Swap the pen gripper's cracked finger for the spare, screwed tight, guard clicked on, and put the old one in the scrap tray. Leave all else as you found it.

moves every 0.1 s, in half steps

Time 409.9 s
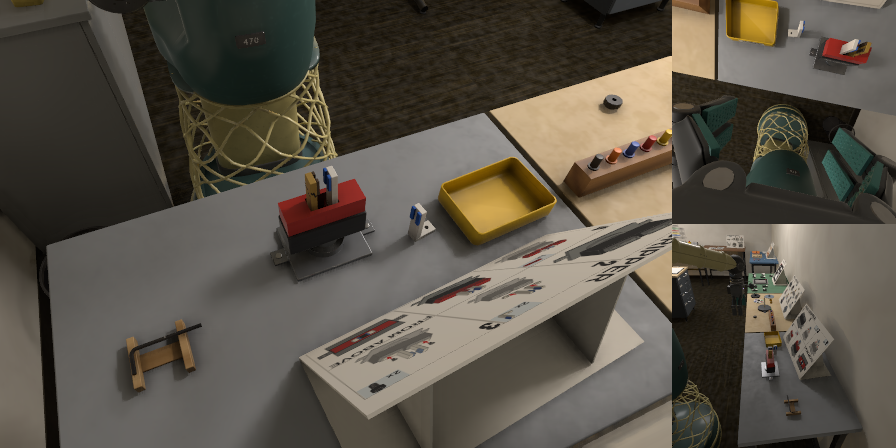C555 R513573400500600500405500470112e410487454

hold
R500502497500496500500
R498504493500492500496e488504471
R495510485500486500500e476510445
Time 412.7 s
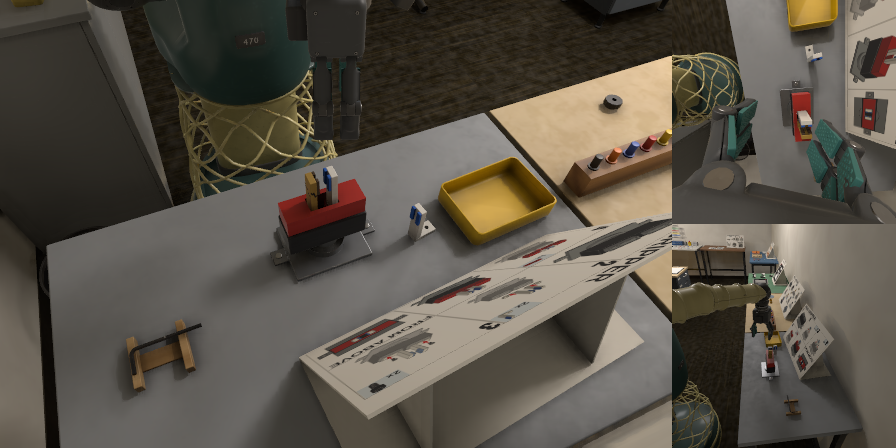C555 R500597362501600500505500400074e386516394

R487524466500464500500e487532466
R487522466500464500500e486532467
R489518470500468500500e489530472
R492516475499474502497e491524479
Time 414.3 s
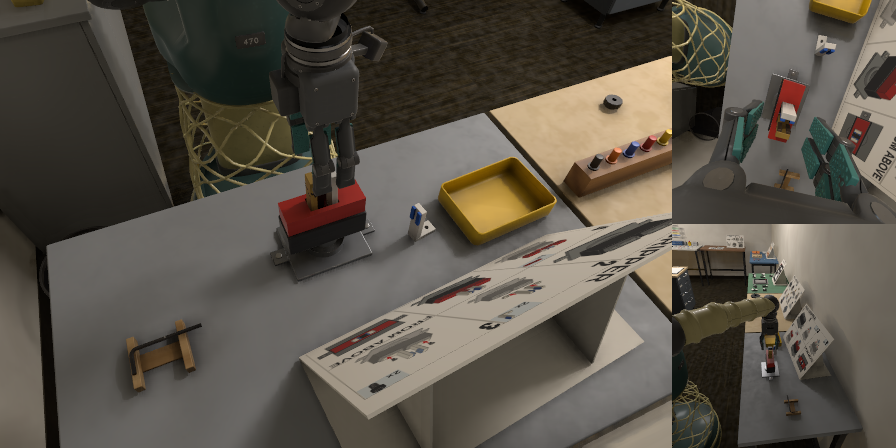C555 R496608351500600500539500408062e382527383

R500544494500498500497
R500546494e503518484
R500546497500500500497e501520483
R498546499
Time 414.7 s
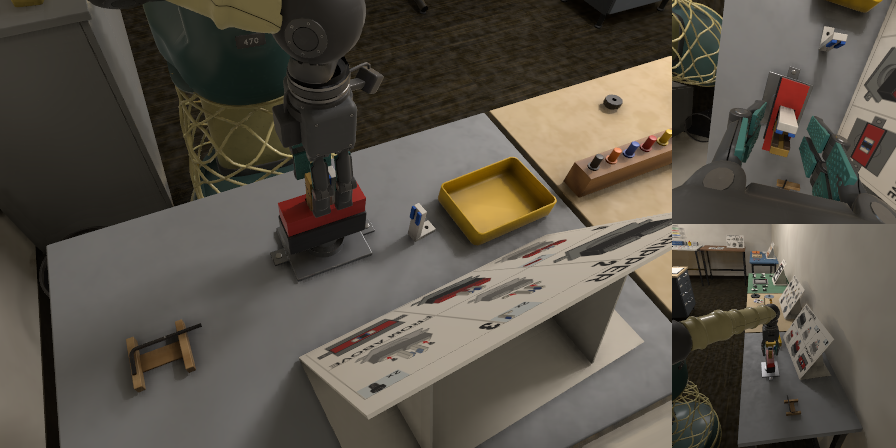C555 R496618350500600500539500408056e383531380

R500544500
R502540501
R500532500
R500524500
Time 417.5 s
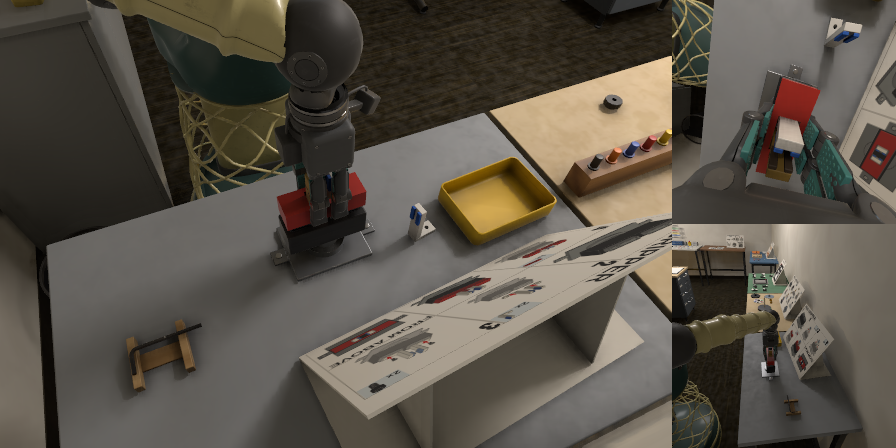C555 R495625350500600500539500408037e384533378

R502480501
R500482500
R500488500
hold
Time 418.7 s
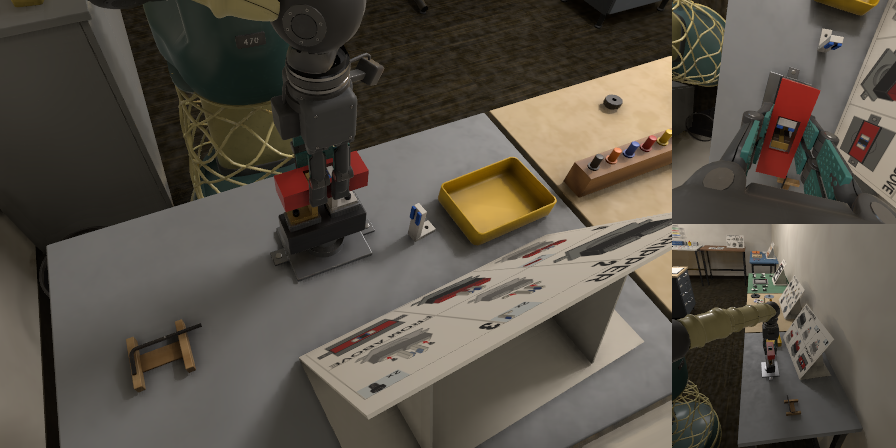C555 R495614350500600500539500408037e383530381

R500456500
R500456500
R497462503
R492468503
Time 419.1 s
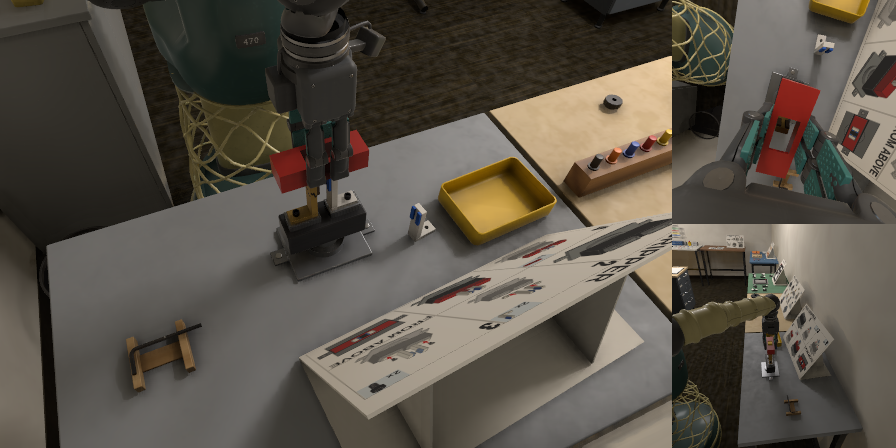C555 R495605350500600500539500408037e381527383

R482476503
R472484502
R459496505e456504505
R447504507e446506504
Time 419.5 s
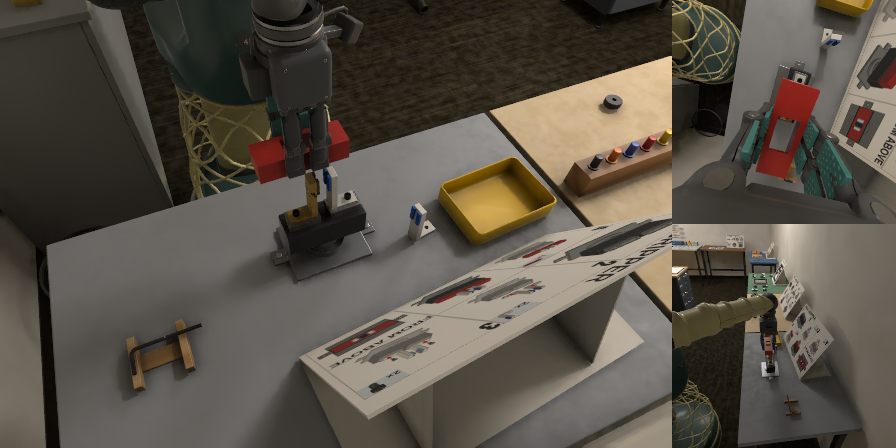C555 R488603351500600500539500408037e375526385

R438510508e438506508
R431514510e434508510
R430518508e433512511
R428518507e433512514
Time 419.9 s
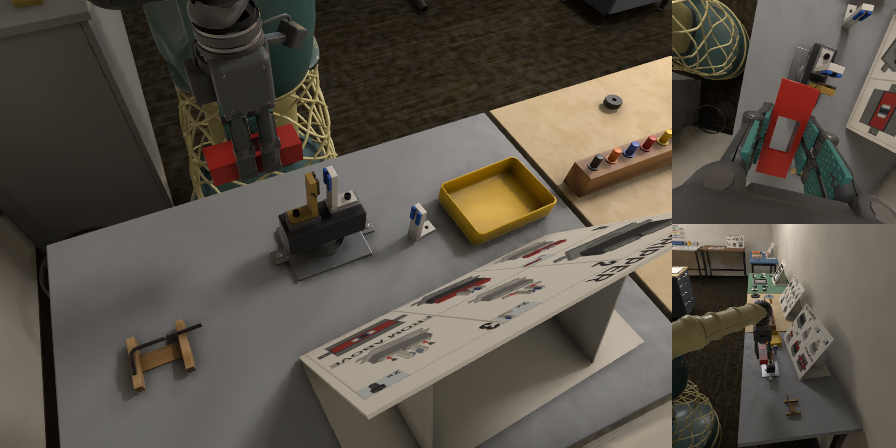C555 R473606353501600500539500408037e361528387

R430516506e433514514
R434514507e436514514
R442514506e444514513
R451514505e454514511
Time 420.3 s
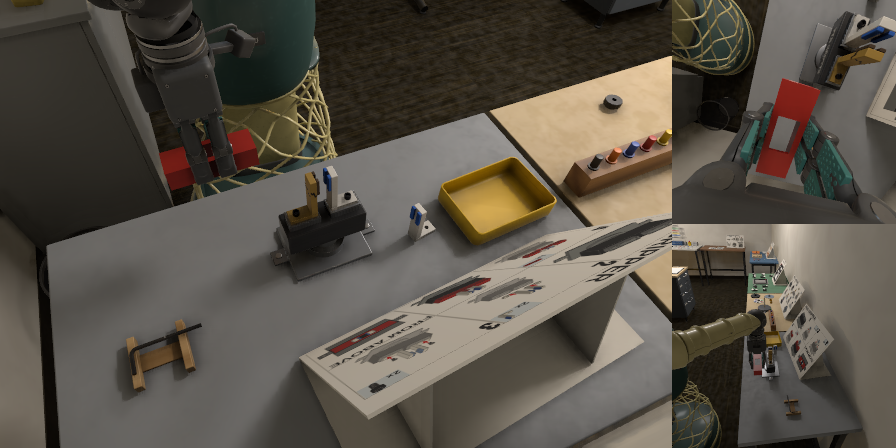C555 R460609354501600500539500408037e347531390

R464508506
R476504503
R487502502
hold
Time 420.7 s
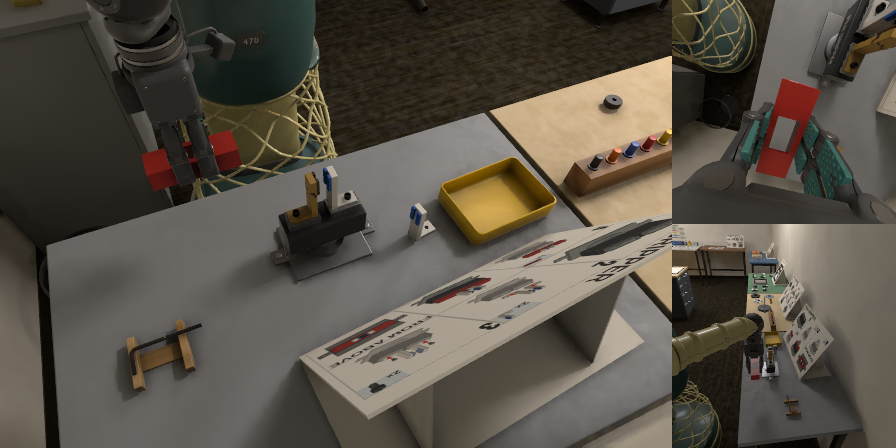C555 R454611355500600500539500408037e342533392

hold
hold
R500510500
R497522500
R496534499
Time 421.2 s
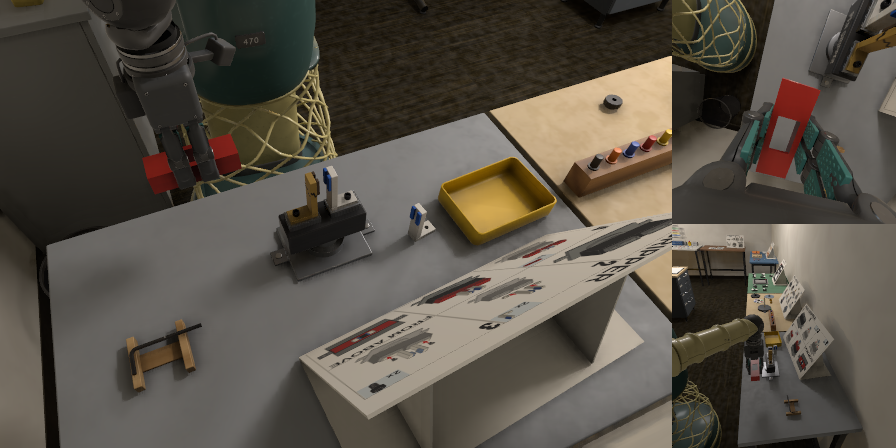C555 R454613355500600500539500408037e342534391

R494544498
R493558496e495522485
R491568498e494528479
R490574497
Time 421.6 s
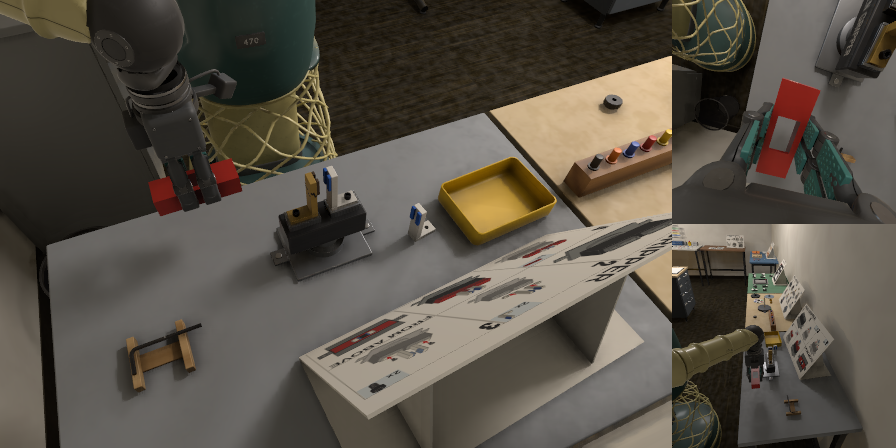C555 R452625354500600500539500408037e341538388

R490572497
R490566497
R491556498e496522486
R493544499e498520487
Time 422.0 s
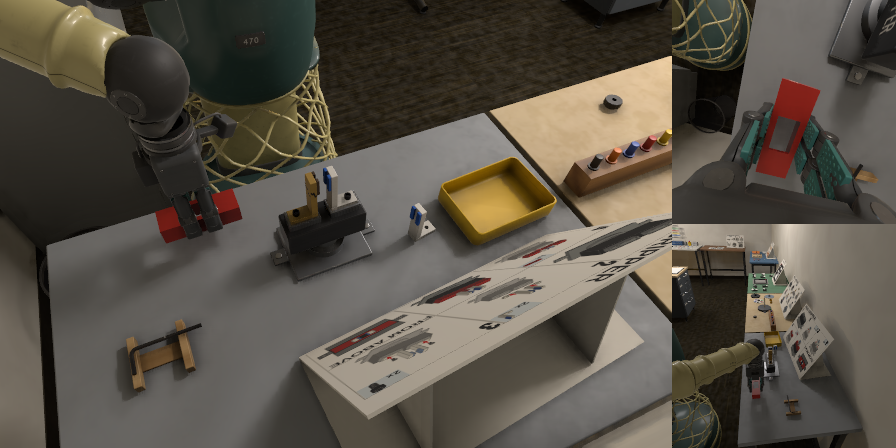C555 R450640353500600500539500408037e341543384

R496534499e501514490
R500522500e501508493
R500514500
R500510500
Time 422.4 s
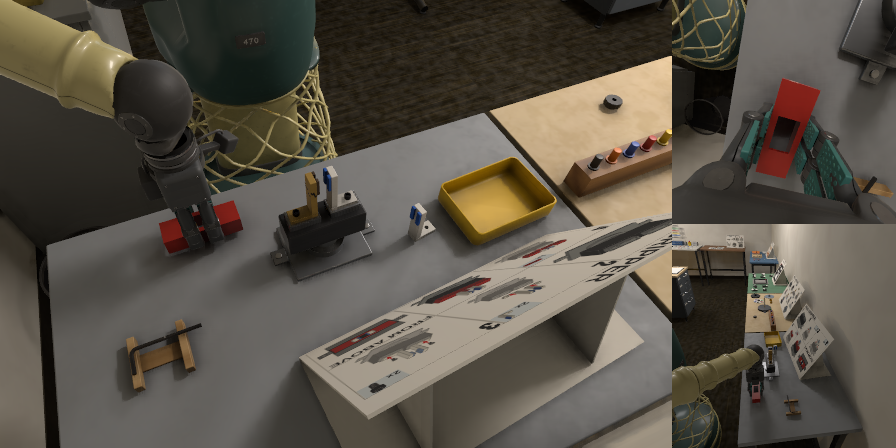C555 R449646353500600500539500408037e341545383

R500508500
R502504501
R502502501
hold
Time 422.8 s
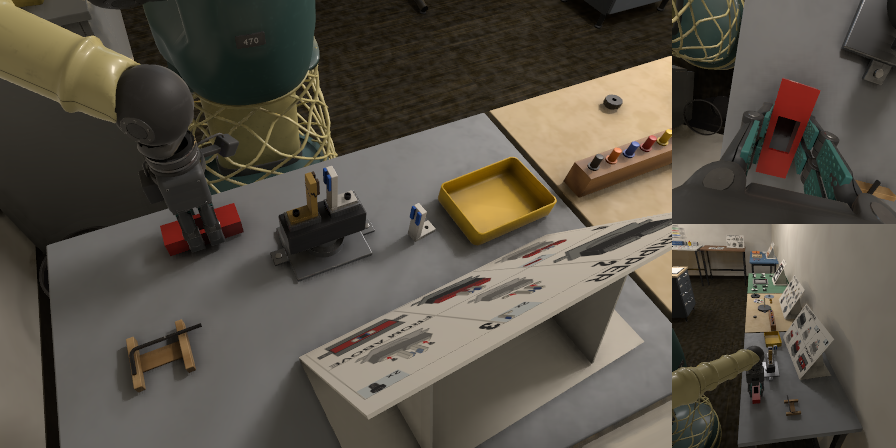C555 R449647353500600500539500408037e342545382

hold
R500500500
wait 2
R502500501
R502502501
R500504500
R500504500
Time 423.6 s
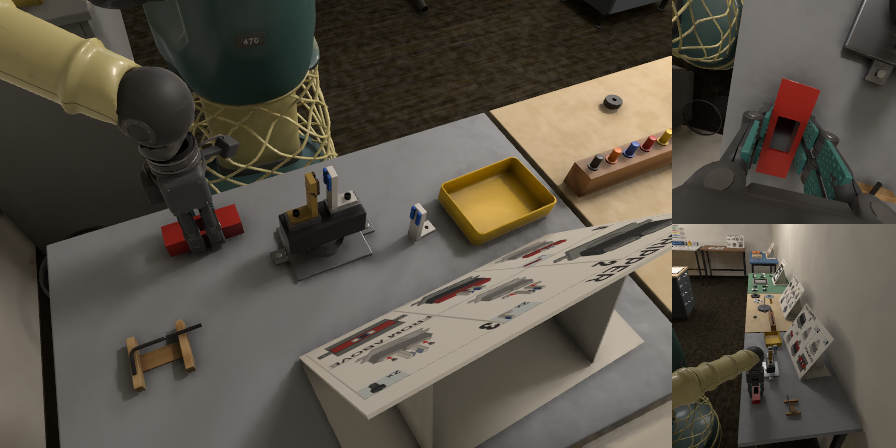C555 R449648353500600500539500408037e342545382

hold
hold
R502500501500500500515
hold
hold
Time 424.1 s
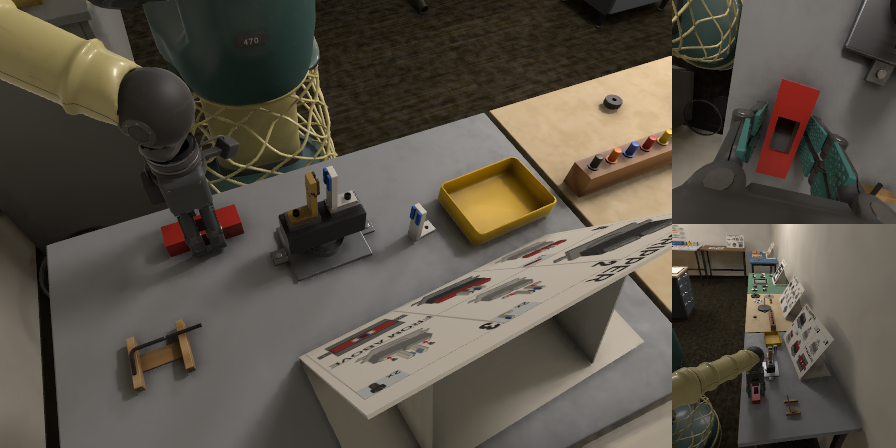C555 R449648353500600500539500408052e342545382

R500498500
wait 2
R500498500
R500494500
R502488501
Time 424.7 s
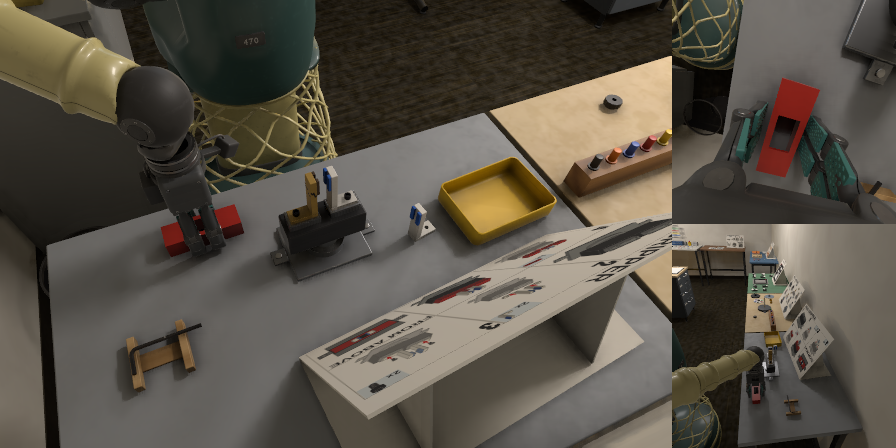C555 R449647353500600500539500408052e342545382

R502480501
R502470501
R500462500
R500458500e491492511
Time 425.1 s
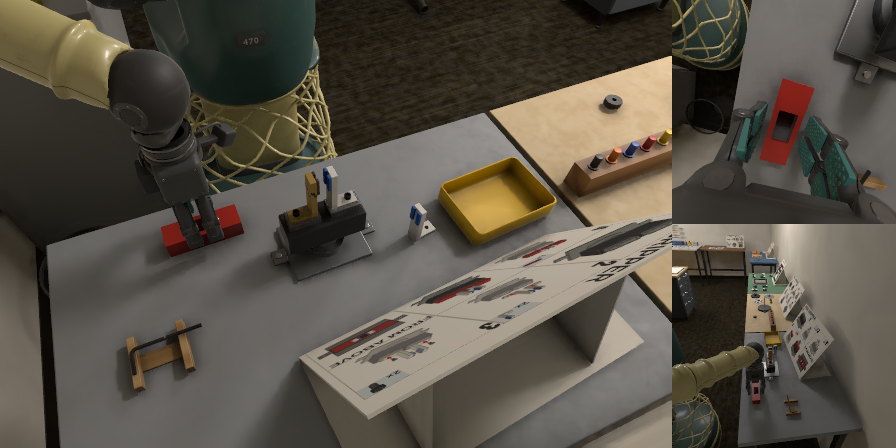C555 R449641353500600500539500408052e341543384

R502460501
R500478500
hold
R502500501
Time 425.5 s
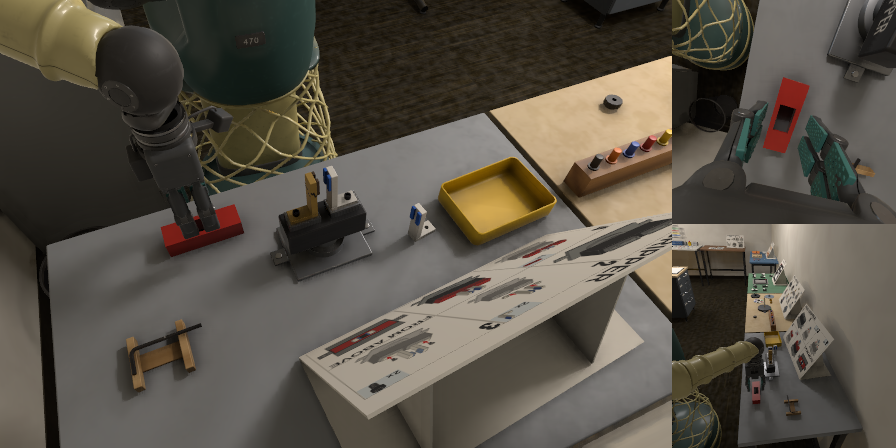C555 R449636353500600500539500408052e340542386

hold
hold
hold
R500498497500504500500
R500496494501510498500
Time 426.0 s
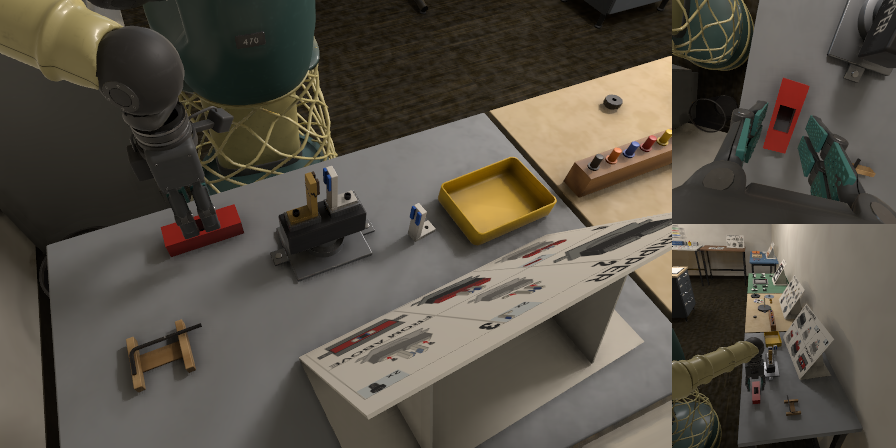C555 R449636353500600500538500408052e340542386

R498494490504516498500
R498494487507522498500
R496494483507528498500
R496492480508532497500e493506499
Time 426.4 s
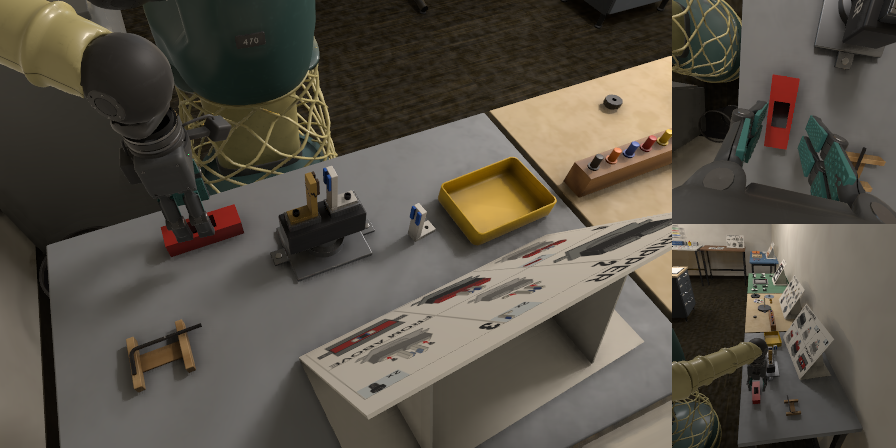C555 R449635350502600504523504403052e339541386

R496490480508534497500e490508499
R495492478508534497497
R497492479508534497500
R497492479508534497500
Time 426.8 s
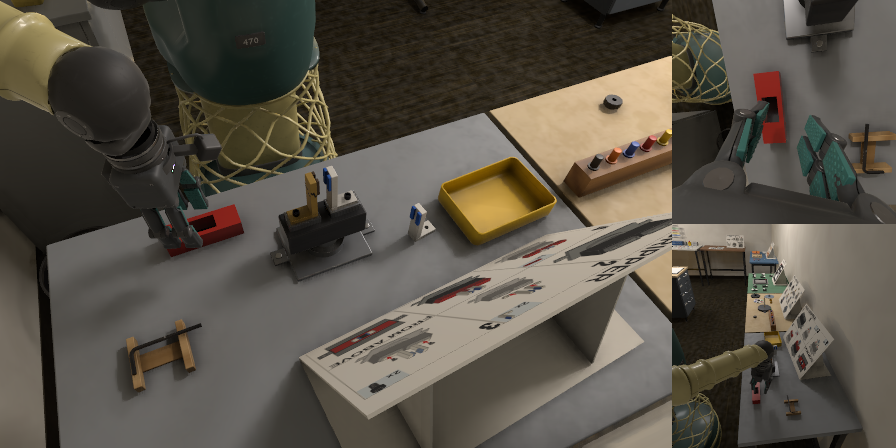C555 R448633345507599510498510401049e338542386

R496492480508534497500
R495492478508534497500
R495492478510534498500e493506499
R497492479510534498500
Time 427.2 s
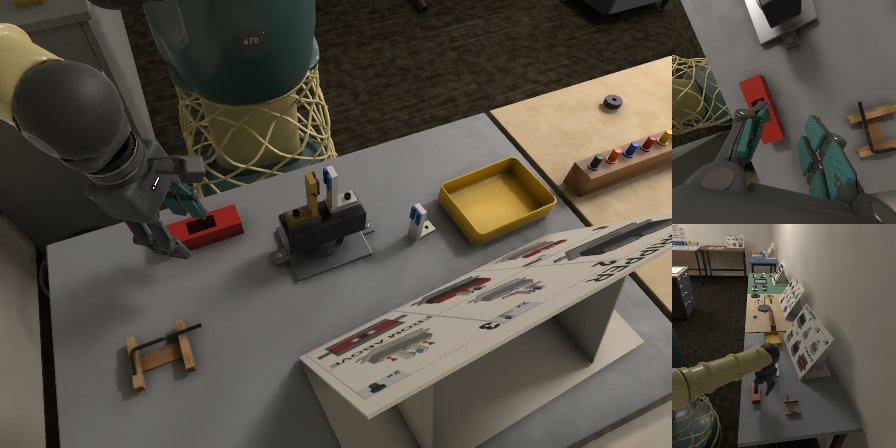C555 R447631341512598513476516404049e337543387

R496494480508534497500
R496492480508536497497
R496492480508536497497
R497492479508534497500
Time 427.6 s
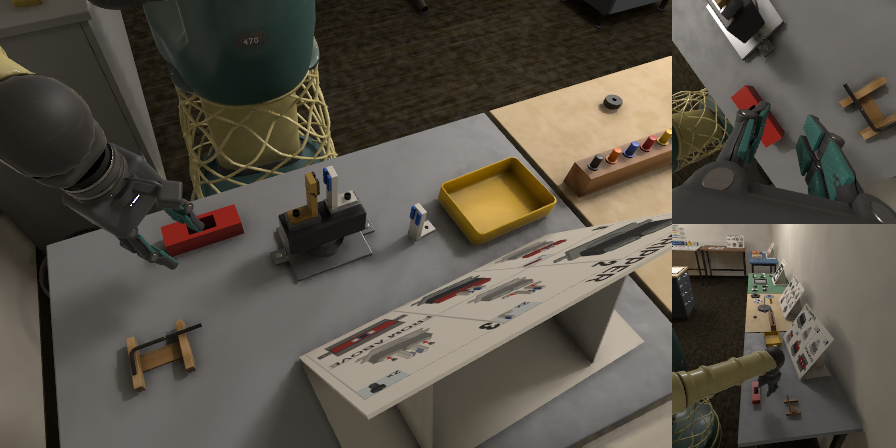C555 R445630336519597516449524417046e336542388

R497492479508534497500e490506502
R497492479508534497500
R495492478510534495500
R497492476508534497500
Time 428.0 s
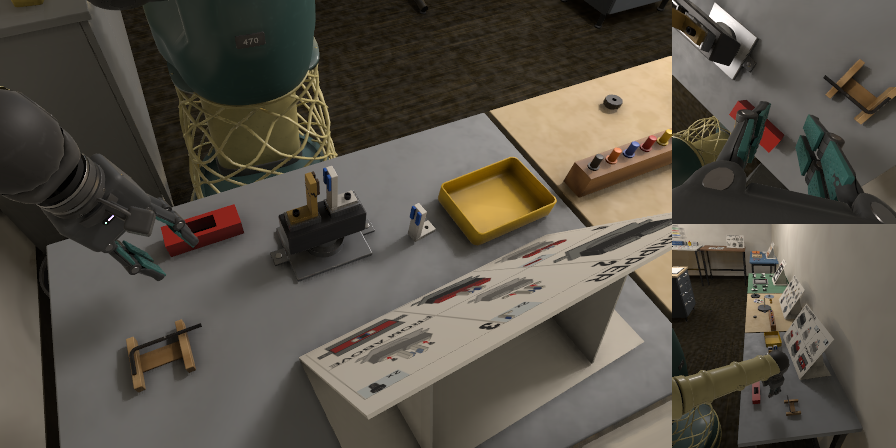C555 R444628332526595517431531435046e334543388

R497492479508534497500
R498490480508534497500
R497492482508530497500
R496494486507524498500
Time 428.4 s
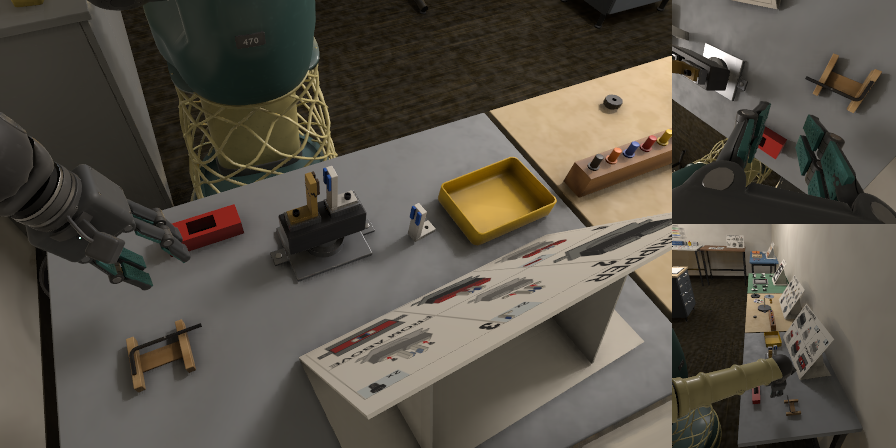C555 R444626328532593516419536453046e333542389

R498496490504518498500
R499496492503512500500
hold
R501500498500502500500
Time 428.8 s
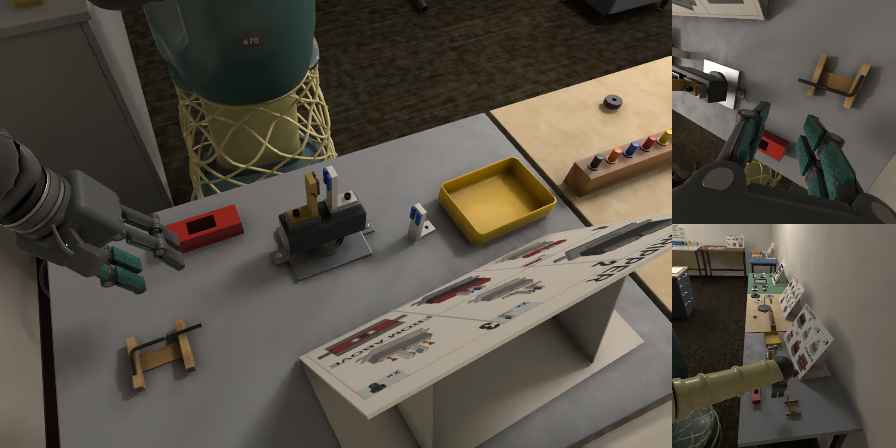C555 R443626325535593515414538465046e333541390

hold
hold
hold
R502498501
hold
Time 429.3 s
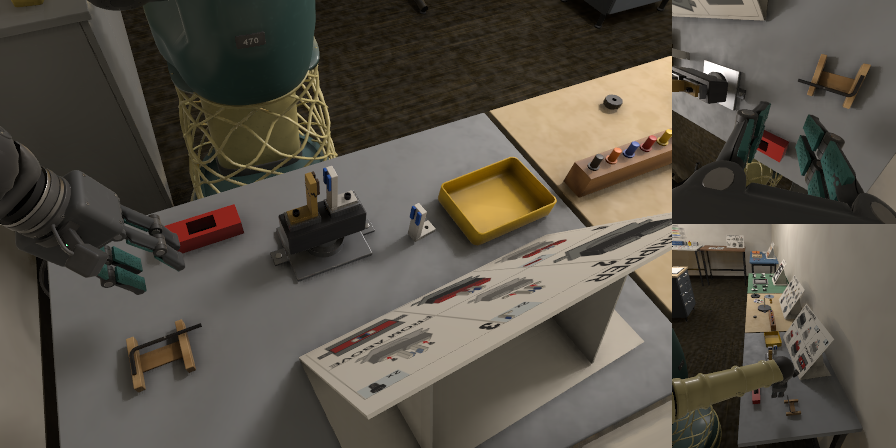C555 R443626325535592515414538465046e333541390

R502498504
R502498501e496506499
R502498501
hold
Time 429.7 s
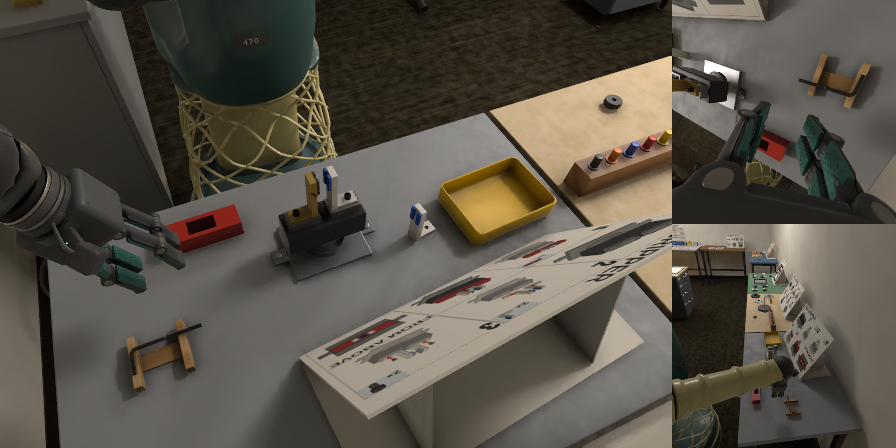C555 R443625325535593515414538465046e333542390

hold
R501500498503504500500
R498502496506508500497
R497504492510514501500
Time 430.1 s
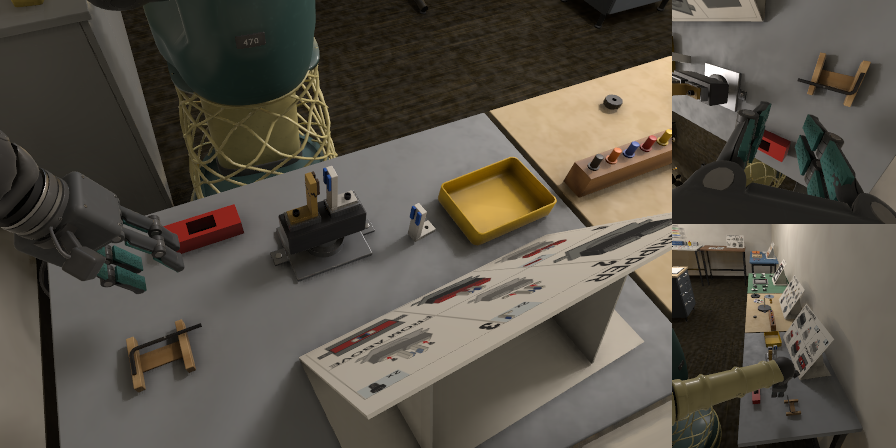C555 R443626325536592516413539470043e333542390

R495504490513518500497
R496506489517524501500
R495506488519528503500
R495506485520528501500
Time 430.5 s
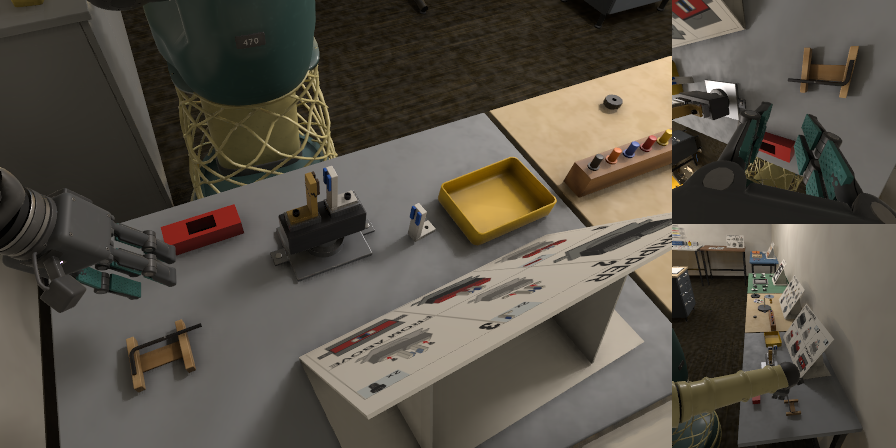C555 R442627322538590521409541491042e335542388

R493506486520528501500
R492506485520528501500
R495506485520530501497e501510490
R495508485520530501500
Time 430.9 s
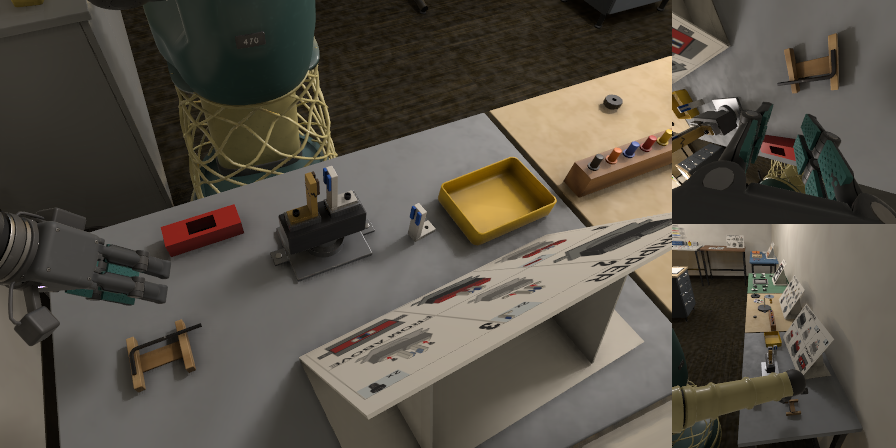C555 R440628319543587526410539518039e336544387

R495508485520528501497
R493506486520528501500
R493506486520528501500
R493506486520528501500
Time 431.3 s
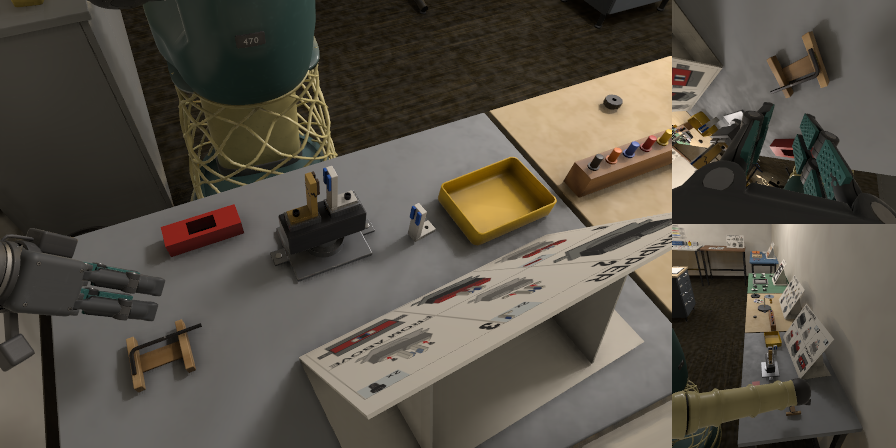C555 R439630316548583529416534542037e336545385

R495508485520530501500
R496506483520530501500
R495506485520528501497
R493506486520528501500e498508496
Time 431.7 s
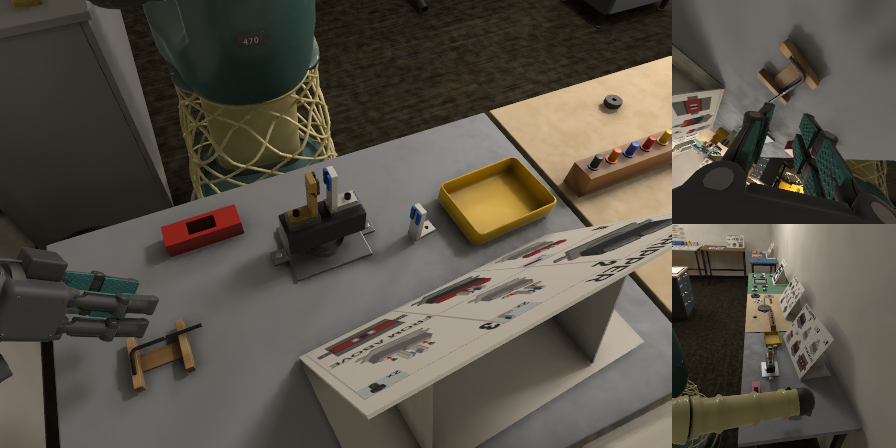C555 R437632312554579531427525564034e337546384

R495506485520528501497e495510496
R495506485520528501500e497508497
R495506485519530503500e498504499
R493506486519530503500e498502499
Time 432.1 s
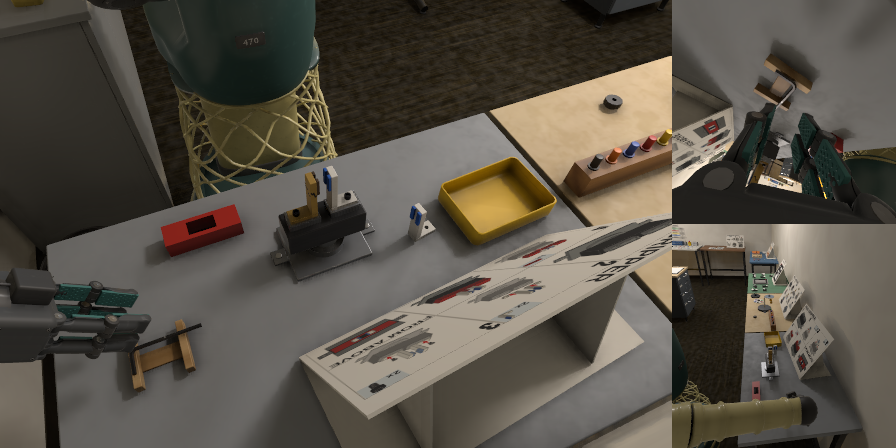C555 R436633309559575530443513581032e337547383

R495504488520528501500
R495506488517524501500
R496506489513520500497
R497502492510516501500
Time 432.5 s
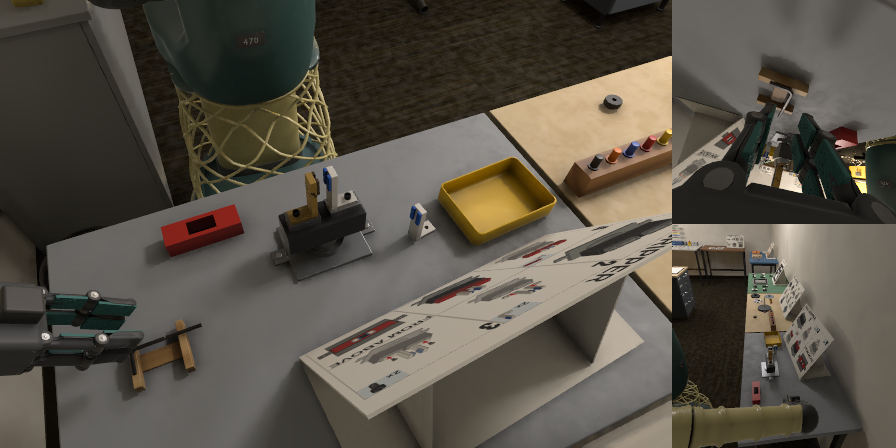C555 R435634306564572528458502591030e337548383

R497502495507512501500
hold
hold
R502498501500500500500
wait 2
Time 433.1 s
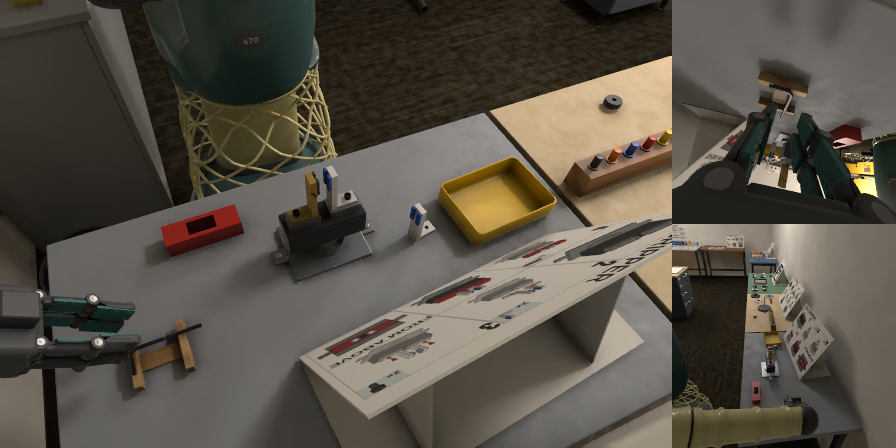C555 R434634306565571527461500592029e337548383

hold
R503502503
R506506502
R510510503
R512512505500500500496
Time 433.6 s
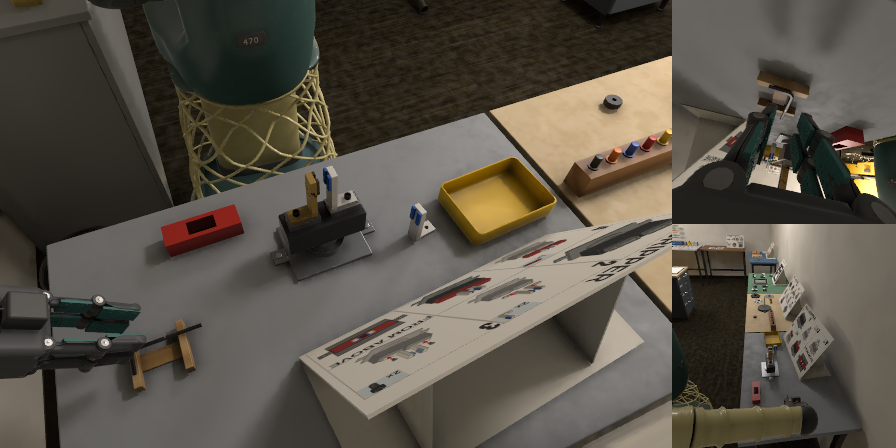C555 R435636306565571527461500592029e337548383

R513516506
R516520509
R518522510
R516520509500500500497
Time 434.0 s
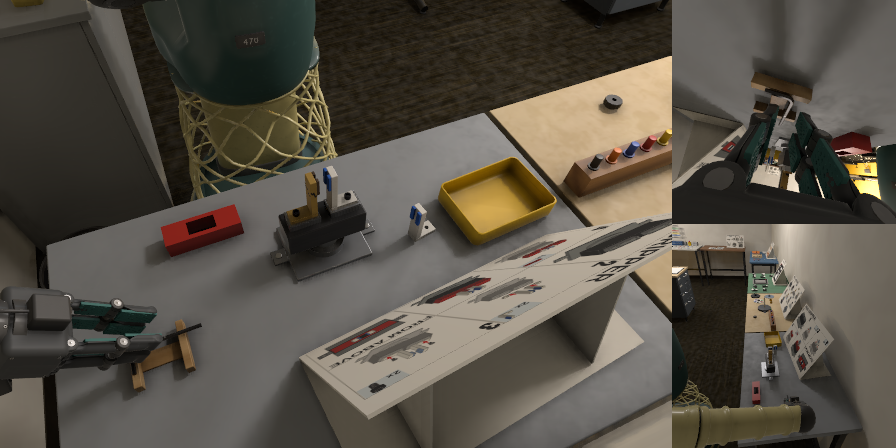C555 R439640307565571527461500592025e339549381

R513516506
R512514505
R510510503
R507508504
